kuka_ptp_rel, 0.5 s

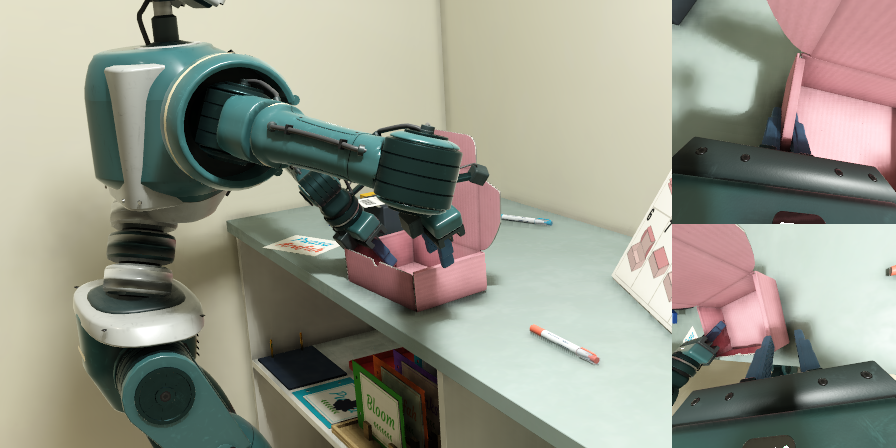R joints 70 71 -87 136 62 -51 69, 380 -169 913, 37 41 -83, 9 -91 -41, 30. L joints 66 34 -103 122 21 -86 103, 423 107 826, 61 6 -79, 9 -100 0, 10. Torso joints 392. Base. Camera -323 -1408 1338, 38 89 -25, 91 -41 -8

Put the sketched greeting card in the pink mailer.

L: PTP_REL {A1 0.02, A2 0.10, A3 0.08, A4 0.05, A5 0.14, A6 0.15, A7 -0.06}
L: GRIP(29.6)
